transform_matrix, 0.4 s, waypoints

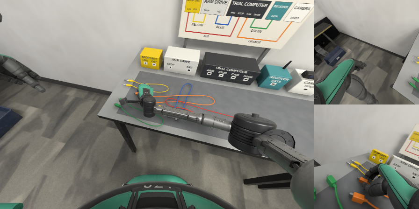R 559 98 13, 39 30 -87, 92 -5 40, 5, tips 17 45 122, 22 68 126, 4 63 125, -10 40 67, -21 39 61. L 416 403 240, 4 -32 -95, -69 -70 21, 96, tips 15 12 123, 21 -106 124, 4 -106 125, -13 -107 122, -28 -104 102. Base. Head 0 49. Camera 114 0 525, 59 0 -80, 0 -100 0
right matrix: -0.079 0.916 0.394 0.559 0.953 -0.047 0.301 0.098 0.294 0.399 -0.869 0.013; gripper: 0.005; thumb: 0.017 0.045 0.122; index: 0.022 0.068 0.126; middle: 0.004 0.063 0.125; ring: -0.010 0.040 0.067; little: -0.021 0.039 0.061
left matrix: 0.727 -0.686 0.035 0.416 -0.640 -0.696 -0.325 0.403 0.247 0.214 -0.945 0.240; gripper: 0.096; thumb: 0.015 0.012 0.123; index: 0.021 -0.106 0.124; middle: 0.004 -0.106 0.125; ring: -0.013 -0.107 0.122; little: -0.028 -0.104 0.102
base: 0.000 0.000 0.000
head: -0.001 0.849

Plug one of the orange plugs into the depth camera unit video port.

right matrix: -0.076 0.918 0.388 0.558 0.954 -0.047 0.297 0.098 0.291 0.393 -0.872 0.007; gripper: 0.000; thumb: 0.014 0.065 0.113; index: 0.020 0.087 0.126; middle: 0.006 0.079 0.123; little: -0.021 0.038 0.061
left matrix: 0.727 -0.685 0.035 0.416 -0.640 -0.696 -0.325 0.403 0.247 0.214 -0.945 0.239
head: -0.002 0.847
